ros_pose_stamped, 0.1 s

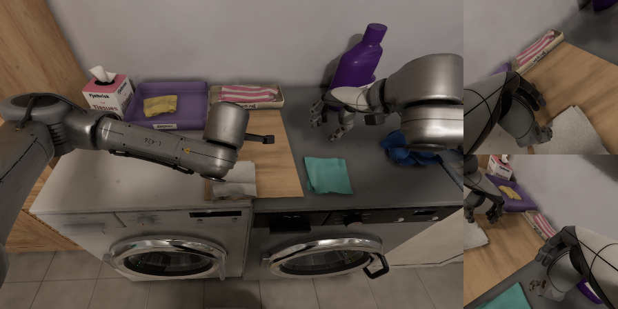R 553 -236 163, 9 5 -99, 87 48 10, 36, tips 14 25 134, 25 77 135, 7 77 135, -11 78 131. L 560 -6 64, 0 1 -100, -100 0 0, 40, tips 14 -23 134, 25 -78 136, 6 -79 136, -11 -79 131. Base. Head 0 49. Camera 133 -2 549, 66 0 -75, 0 -100 0
right_pose: {position: {x: 0.5528, y: -0.2357, z: 0.1626}, orientation: {x: 0.507, y: 0.861, z: 0.043, w: 0.025}}
right_gripper: {position: 0.0357}
right_thumb: {thumb_x: 0.0144, thumb_y: 0.0250, thumb_z: 0.1341}
right_index: {index_x: 0.0248, index_y: 0.0768, index_z: 0.1351}
right_middle: {middle_x: 0.0066, middle_y: 0.0769, middle_z: 0.1351}
right_ring: {ring_x: -0.0111, ring_y: 0.0775, ring_z: 0.1314}
left_pose: {position: {x: 0.5599, y: -0.0062, z: 0.0642}, orientation: {x: -0.708, y: 0.706, z: 0.001, w: 0.004}}
left_gripper: {position: 0.0396}
left_thumb: {thumb_x: 0.0140, thumb_y: -0.0229, thumb_z: 0.1340}
left_index: {index_x: 0.0250, index_y: -0.0784, index_z: 0.1355}
left_middle: {middle_x: 0.0064, middle_y: -0.0790, middle_z: 0.1356}
left_ring: {ring_x: -0.0114, ring_y: -0.0792, ring_z: 0.1314}
base: {forward: 0.0000, left: 0.0000, turn_left: 0.000}
head: {pan: 0.000, tilt: 0.851}

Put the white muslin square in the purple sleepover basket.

right_pose: {position: {x: 0.5529, y: -0.2358, z: 0.1626}, orientation: {x: 0.507, y: 0.861, z: 0.043, w: 0.025}}
right_gripper: {position: 0.0358}
right_thumb: {thumb_x: 0.0144, thumb_y: 0.0253, thumb_z: 0.1341}
left_pose: {position: {x: 0.5609, y: -0.0064, z: 0.0593}, orientation: {x: -0.708, y: 0.706, z: -0.002, w: 0.001}}
left_gripper: {position: 0.0376}
left_thumb: {thumb_x: 0.0140, thumb_y: -0.0239, thumb_z: 0.1340}
left_index: {index_x: 0.0251, index_y: -0.0780, index_z: 0.1356}
left_middle: {middle_x: 0.0064, middle_y: -0.0783, middle_z: 0.1357}
left_ring: {ring_x: -0.0114, ring_y: -0.0782, ring_z: 0.1314}
